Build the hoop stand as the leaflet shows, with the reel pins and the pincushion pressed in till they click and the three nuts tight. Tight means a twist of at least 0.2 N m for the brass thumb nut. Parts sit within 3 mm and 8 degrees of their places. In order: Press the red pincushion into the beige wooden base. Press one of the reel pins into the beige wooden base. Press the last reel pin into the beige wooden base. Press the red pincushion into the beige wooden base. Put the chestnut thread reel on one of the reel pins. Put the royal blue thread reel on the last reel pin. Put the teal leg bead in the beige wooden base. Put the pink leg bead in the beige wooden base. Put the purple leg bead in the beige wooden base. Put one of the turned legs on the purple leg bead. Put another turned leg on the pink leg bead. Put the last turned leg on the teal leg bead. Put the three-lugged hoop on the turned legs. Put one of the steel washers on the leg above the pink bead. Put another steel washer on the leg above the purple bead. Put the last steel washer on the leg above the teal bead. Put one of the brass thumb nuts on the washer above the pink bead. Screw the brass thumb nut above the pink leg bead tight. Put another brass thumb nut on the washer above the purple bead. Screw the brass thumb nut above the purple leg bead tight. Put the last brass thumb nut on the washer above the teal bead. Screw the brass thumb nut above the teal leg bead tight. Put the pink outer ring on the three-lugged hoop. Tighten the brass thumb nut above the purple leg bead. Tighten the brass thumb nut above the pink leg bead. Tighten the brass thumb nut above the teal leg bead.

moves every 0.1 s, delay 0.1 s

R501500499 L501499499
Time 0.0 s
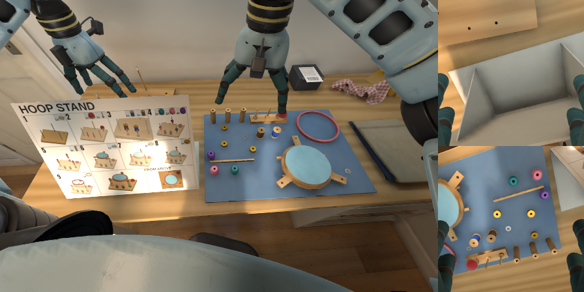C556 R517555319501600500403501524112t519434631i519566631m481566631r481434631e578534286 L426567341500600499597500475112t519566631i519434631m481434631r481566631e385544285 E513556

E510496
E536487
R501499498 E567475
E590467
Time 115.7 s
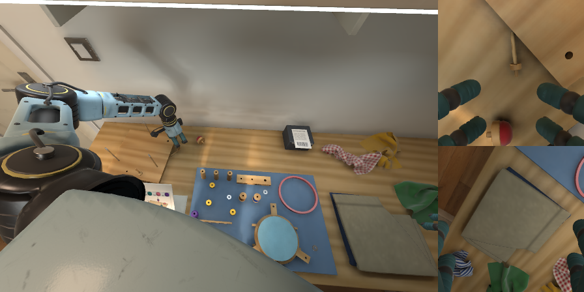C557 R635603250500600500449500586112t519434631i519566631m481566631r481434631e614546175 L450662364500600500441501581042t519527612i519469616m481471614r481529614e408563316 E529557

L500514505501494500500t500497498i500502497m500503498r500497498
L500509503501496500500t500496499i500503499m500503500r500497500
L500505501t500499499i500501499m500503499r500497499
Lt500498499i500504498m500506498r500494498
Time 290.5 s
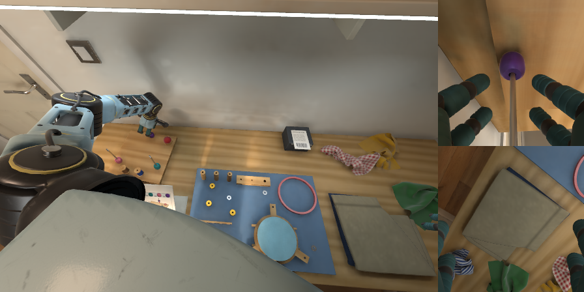C557 R635603250500600500449500586112t519434631i519566631m481566631r481434631e614546175 L408666383458590511474499404038t518527631i519473631m481473631r481527631e415570319 E529557

L532482485499498498500
L536483483499497497500e495488501
L540485481499497496500
L543488478499496495500
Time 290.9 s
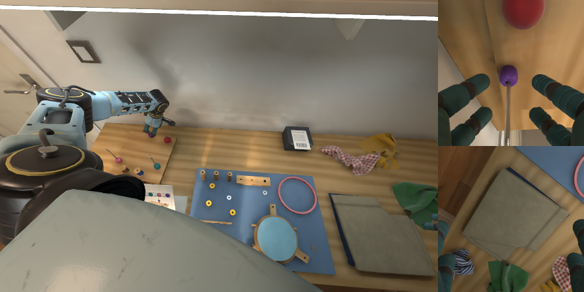C557 R635603250500600500449500586112t519434631i519566631m481566631r481434631e614546175 L419660379460591510475500403038t518527631i519473631m481473631r481527631e412566318 E529557

L546489475498495494500
L547489473498495493500
L547489472498495493500
L546490470498495494500
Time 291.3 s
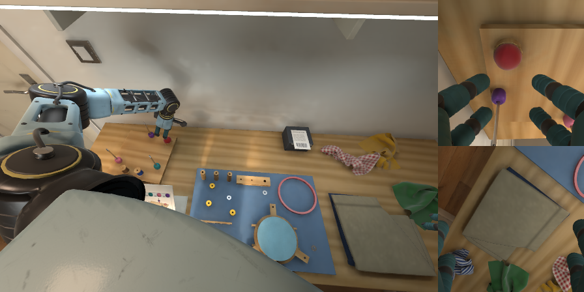C557 R635603250500600500449500586112t519434631i519566631m481566631r481434631e614546175 L435655371465594507480500402038t518527631i519473631m481473631r481527631e411564318 E529557

L544493469498495495500
L541495467499496495500
L538497464499497496500
L536497462e507502504
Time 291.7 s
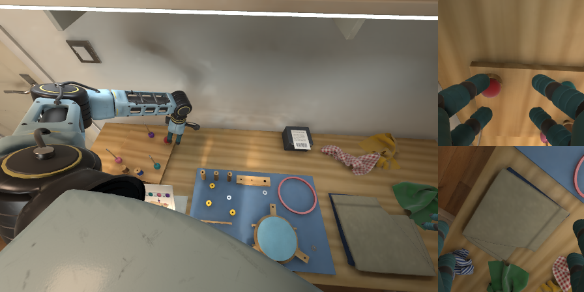C557 R635603250500600500449500586112t519434631i519566631m481566631r481434631e614546175 L451652360471596504486500401038t518527631i519473631m481473631r481527631e412564319 E529557

L534498460
L533499460i500501500r500499500
L532501460
L533503461
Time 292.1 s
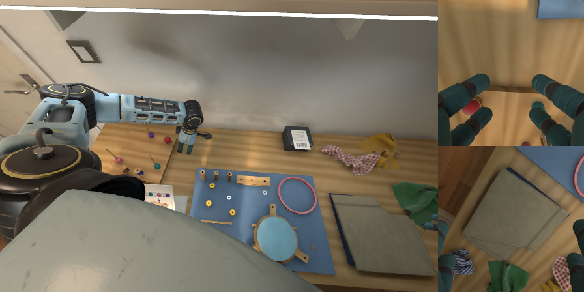C557 R635603250500600500449500586112t519434631i519566631m481566631r481434631e614546175 L464652346473596504487500401038t518527631i519473631m481473631r481527631e414566320 E529557

L530505463
L526507465
L519510470
L513512475
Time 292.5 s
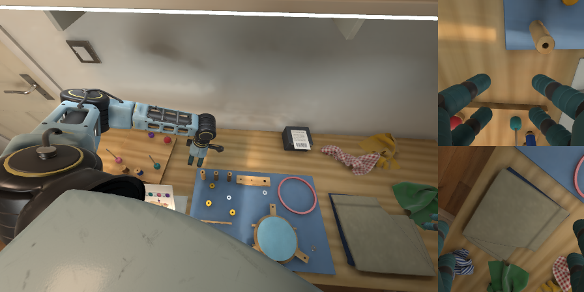C557 R635603250500600500449500586112t519434631i519566631m481566631r481434631e614546175 L475653333473596503487500401037t518527631i519473631m481473631r481526631e420571321 E529557

L508514481
L505513487
L502510491
L500507494
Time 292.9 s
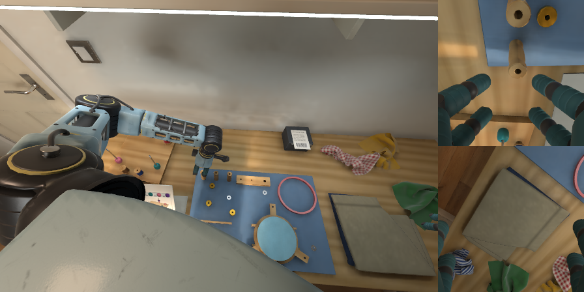C557 R635603250500600500449500586112t519434631i519566631m481566631r481434631e614546175 L479658325473596503487500401037t518527631i519473631m481473631r481526631e424575321 E529557

hold
hold
hold
hold
hold
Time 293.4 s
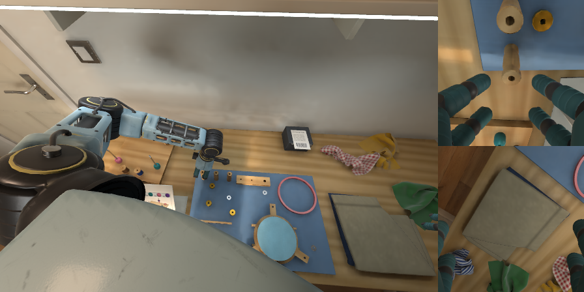C557 R635603250500600500449500586112t519434631i519566631m481566631r481434631e614546175 L480660324473596503487499401037t518527631i519473631m481473631r481526631e424576321 E529557

hold
L499500500
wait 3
L498502500
L498504500t500499500m500501500
L497508499
L497512499t500498500i500503500m500502500r500498500
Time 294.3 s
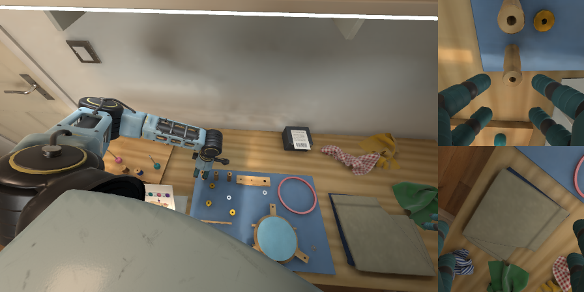C557 R635603250500600500449500586112t519434631i519566631m481566631r481434631e614546175 L479661324473596503487499401037t518526631i519473631m481473631r481526631e424576321 E529557

L495516499t500499500i500501500m500501500r500499500e503503500
L495519499t500499500i500502500m500501500r500498500
L495519499t500499500m500501500r500499500
L495518499i500502500r500499500
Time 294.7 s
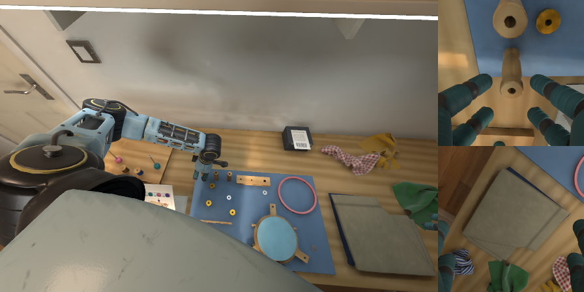C557 R635603250500600500449500586112t519434631i519566631m481566631r481434631e614546175 L478667324473596503487499401034t518525631i519475631m481475631r481525631e425577321 E529557

L495515499t500495499i500507499m500506499r500494499
L495513499t500499500i500502500m500501500r500498500
L496509498i500499500m500501500r500499500
L497506499t500501500i500498500r500502500
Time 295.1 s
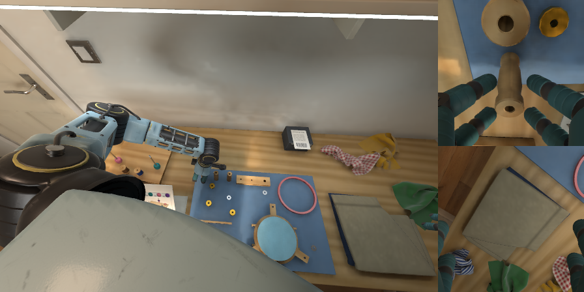C557 R635603250500600500449500586112t519434631i519566631m481566631r481434631e614546175 L477673324473596503487499401027t518522631i519479631m481478631r481521631e426579320 E529557

hold
hold
hold
L500500501
hold
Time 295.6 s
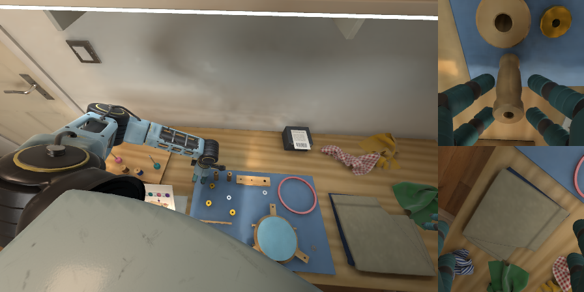C557 R635603250500600500449500586112t519434631i519566631m481566631r481434631e614546175 L476674324473596503487499401030t518523631i519477631m481477631r481523631e426580319 E529557

L499500501
L499500501
hold
hold
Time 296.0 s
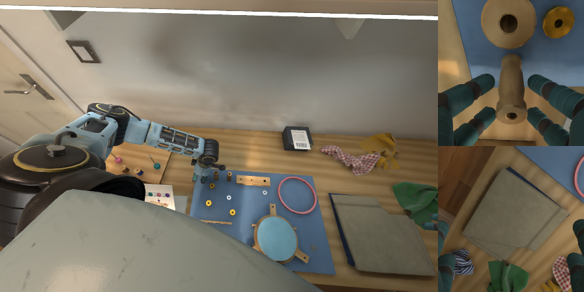C557 R635603250500600500449500586112t519434631i519566631m481566631r481434631e614546175 L477674324473596503487499401030t518523631i519477631m481477631r481523631e426580319 E529557

hold
Lt500495500i500505500m500505500r500495500
L499500499
Lt500495500i500505500r500495500
Lt500495500i500505500m500505500r500495500
Lt500495500i500505500r500495500
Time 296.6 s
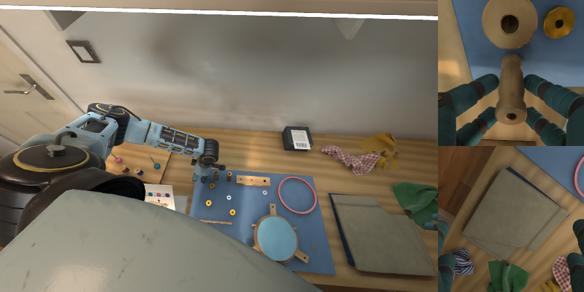C557 R635603250500600500449500586112t519434631i519566631m481566631r481434631e614546175 L477674324473596503487499401020t518518631i519482631m481482631r481519631e426580319 E529557

Lt500501500i500501500m500504500r500495500
Li500500499m500505500r500495500
Lr500495500
Lm500505500r500495500
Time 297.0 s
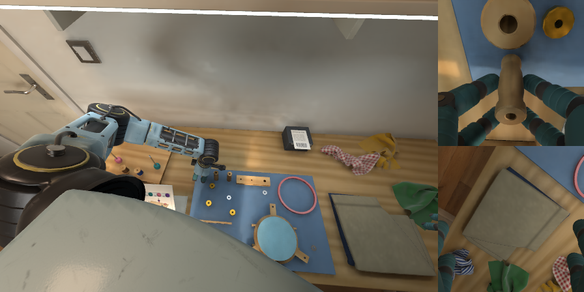C557 R635603250500600500449500586112t519434631i519566631m481566631r481434631e614546175 L477674324473596503487499401020t518518631i519482632m481486631r481513631e426580320 E529557

Lm500505500r500495500
Lm500505500r500495500
Lm500505500r500495500
Lt500498500i500502500m500501500r500499500
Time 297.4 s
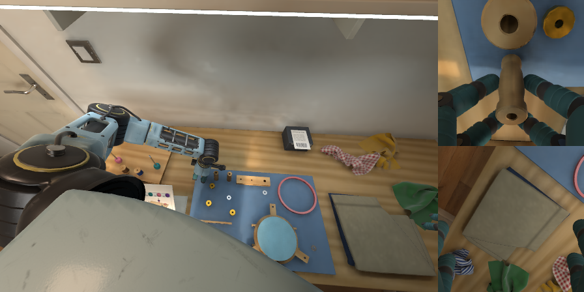C557 R635603250500600500449500586112t519434631i519566631m481566631r481434631e614546175 L477674324473596503487499401020t518518631i519482631m481492631r481508631e426580319 E529557

Lt500495498i500506498m500505497r500495497
L499499500
L499498500t500496499i500506499m500505498r500495498
L499495501r500495498
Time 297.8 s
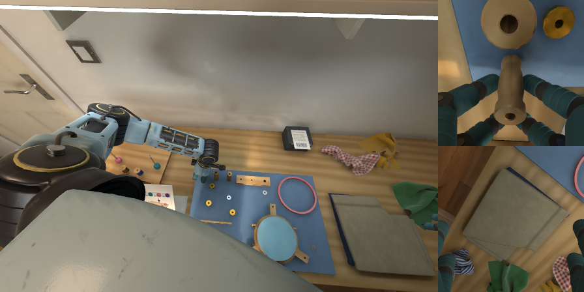C557 R635603250500600500449500586112t519434631i519566631m481566631r481434631e614546175 L477674324473596503487499401017t518517630i519483631m481493630r481506631e426580319 E529557

L499492500i500506498
L499489500m500505498
L499486500
L498482501
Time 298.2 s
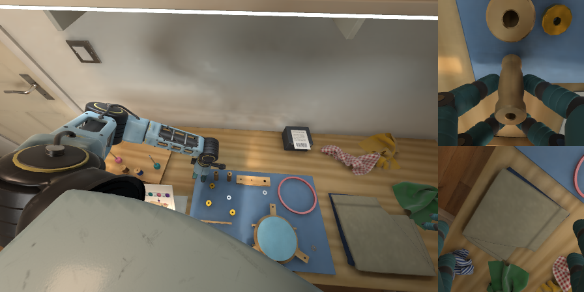C557 R635603250500600500449500586112t519434631i519566631m481566631r481434631e614546175 L477671324473596503487499401017t518517631i519483631m481493631r481506631e425579320 E529557

L495480503
L491478507
L487476512
L482473518
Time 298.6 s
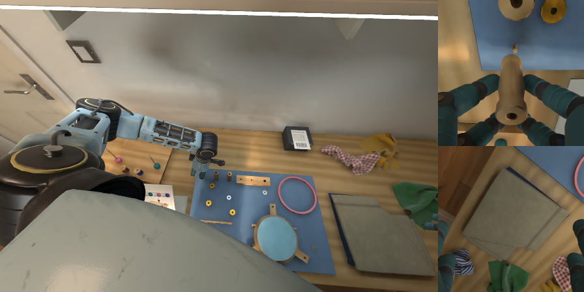C557 R635603250500600500449500586112t519434631i519566631m481566631r481434631e614546175 L475664326473596503487500401017t518517631i519484631m481493631r481506631e422576320 E529557

L477472523
L472471528
L468471531e477474495
L465473532
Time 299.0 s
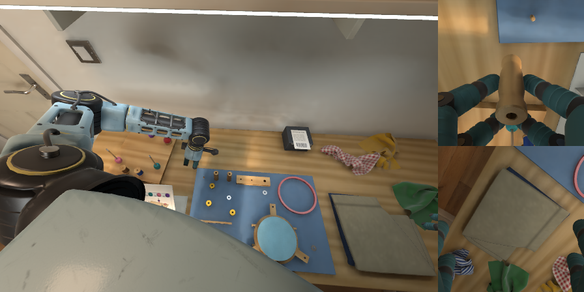C557 R635603250500600500449500586112t519434631i519566631m481566631r481434631e614546175 L468655334473596503487500401017t518517631i519484631m481493631r481506631e415569319 E529557

L464475532
L464477531
L464478532
L464480532
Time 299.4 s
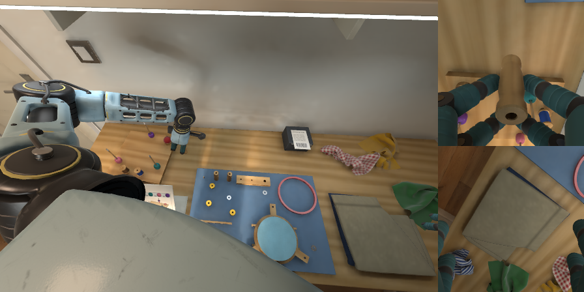C557 R635603250500600500449500586112t519434631i519566631m481566631r481434631e614546175 L456645345474596503487499401017t518517631i519484631m481493631r481506631e407560316 E529557

L464481532
L462482531
L461482532
L460484532
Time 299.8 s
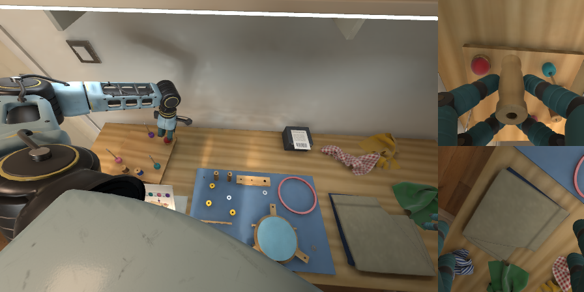C557 R635603250500600500449500586112t519434631i519566631m481566631r481434631e614546175 L443638357473596503487499401017t518517631i519484631m481493631r481506631e402556313 E529557

L460486531
L460489528
L459492524501501500500
L458493522501502500500
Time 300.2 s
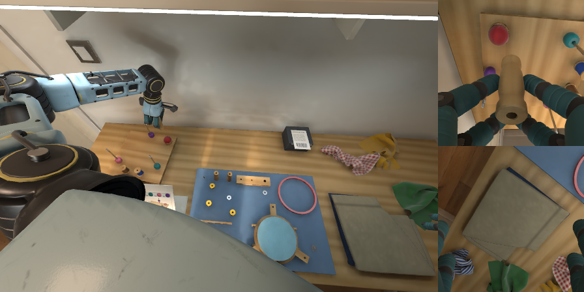C557 R635603250500600500449500586112t519434631i519566631m481566631r481434631e614546175 L429633369474596502487499401017t518517631i519484631m481493631r481506631e400554311 E529557

L458494522501503500500
L459496521
L463499519500502501500
L469502516500502501500
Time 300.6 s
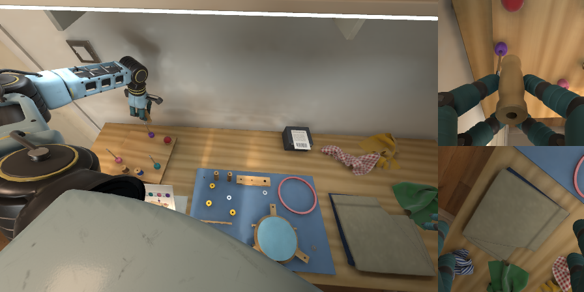C557 R635603250500600500449500586112t519434631i519566631m481566631r481434631e614546175 L414631378474597503485499401017t518517631i519484631m481493631r481506631e399553310 E529557

L477506513501502501500
L485508509
L492509504
L496507501
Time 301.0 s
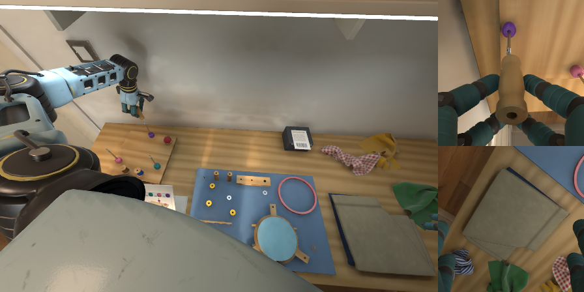C557 R635603250500600500449500586112t519434631i519566631m481566631r481434631e614546175 L405633383474596504483499402017t518517631i519484631m481493631r481506631e401554311 E529557

L499505499
L500503499
hold
hold
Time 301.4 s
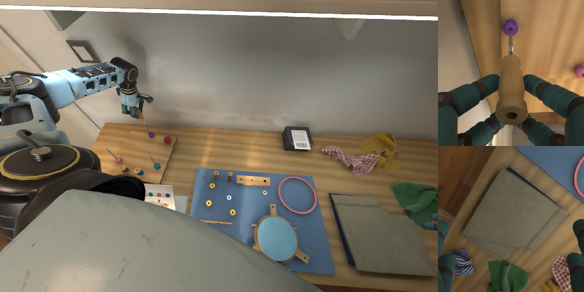C557 R635603250500600500449500586112t519434631i519566631m481566631r481434631e614546175 L404636383473596504482500402017t518517631i519484631m481493631r481506631e401555312 E529557

hold
hold
hold
L500499498
L501499498
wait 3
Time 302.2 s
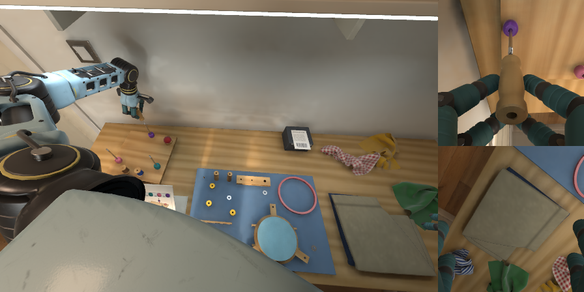C557 R635603250500600500449500586112t519434631i519566631m481566631r481434631e614546175 L404636383473596504483500402017t518517631i519484631m481493631r481506631e401555312 E529557

L499502500499500499500
L499504501499500498500
L499507501499500498500
L500508500
L500507499e504500504
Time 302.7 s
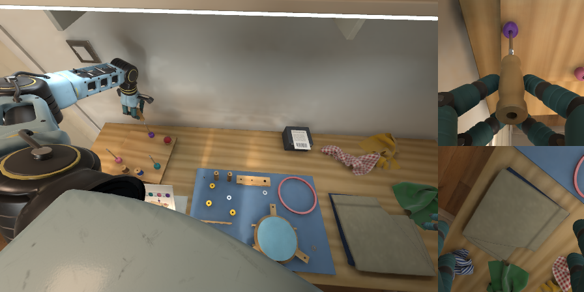C557 R635603250500600500449500586112t519434631i519566631m481566631r481434631e614546175 L404637384475597503482499402017t518517631i519484631m481493631r481506631e402556313 E529557

L501505499
hold
hold
hold
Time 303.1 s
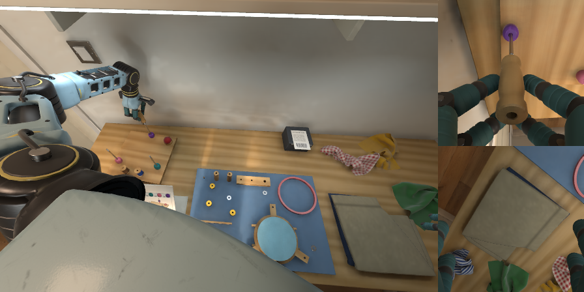C557 R635603250500600500449500586112t519434631i519566631m481566631r481434631e614546175 L404640384475597503482499402017t518517631i519484631m481493631r481506631e403557314 E529557

L499500499
hold
hold
L499500498
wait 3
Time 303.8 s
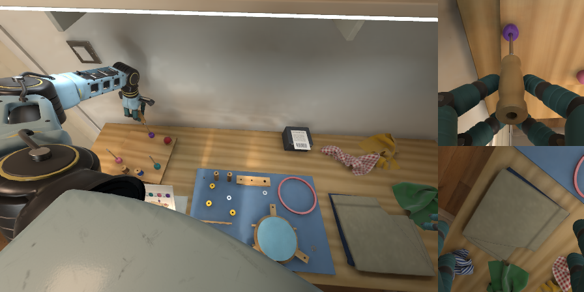C557 R635603250500600500449500586112t519434631i519566631m481566631r481434631e614546175 L404640384475597503482499402017t518517631i519484631m481493631r481506631e403557313 E529557

L500500499
L500501500
L500502500
L499503500
L499505499
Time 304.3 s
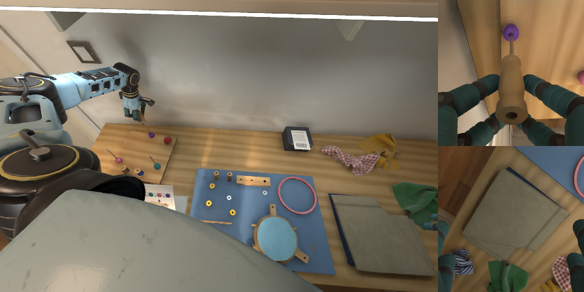C557 R635603250500600500449500586112t519434631i519566631m481566631r481434631e614546175 L404641384475597503482499402017t518517631i519484631m481493631r481506631e403557314 E529557

L500506499
L500507498
L500507498
L500505498
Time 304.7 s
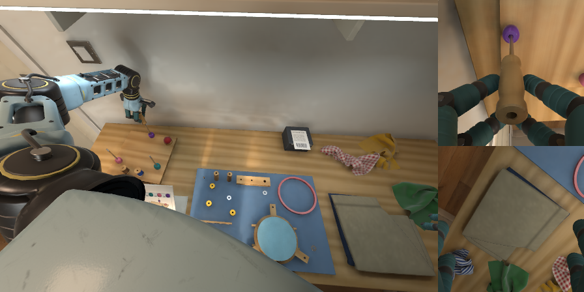C557 R635603250500600500449500586112t519434631i519566631m481566631r481434631e614546175 L404644384475597503482499402017t518517631i519484631m481493631r481506631e404558314 E529557

hold
hold
hold
L499503499
L498507499
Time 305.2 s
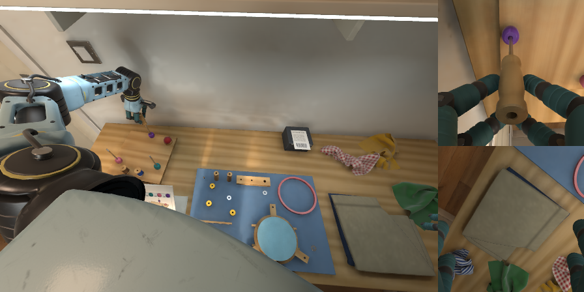C557 R635603250500600500449500586112t519434631i519566631m481566631r481434631e614546175 L404645384475597503482499402017t518517631i519484631m481493631r481506631e404558314 E529557

L498512499
L499515499
L500518498
L500520498
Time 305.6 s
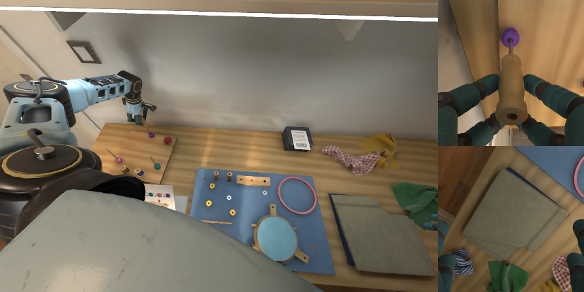C557 R635603250500600500449500586112t519434631i519566631m481566631r481434631e614546175 L403649384475597503482498402017t518517631i519484631m481493631r481506631e406560315 E529557

L500522498
L500521499
L500520499
L500518499
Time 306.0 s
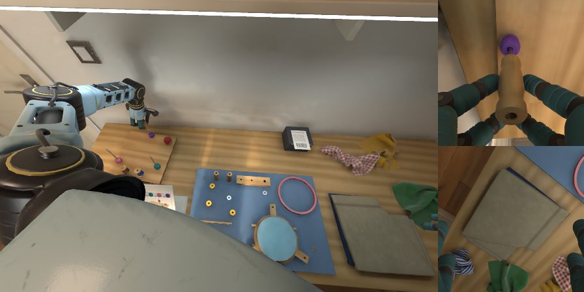C557 R635603250500600500449500586112t519434631i519566631m481566631r481434631e614546175 L403657384475597503483498402017t518517631i519483631m481493631r481506631e409564317 E529557

L500515499
L500512499
L500507500
L500503499
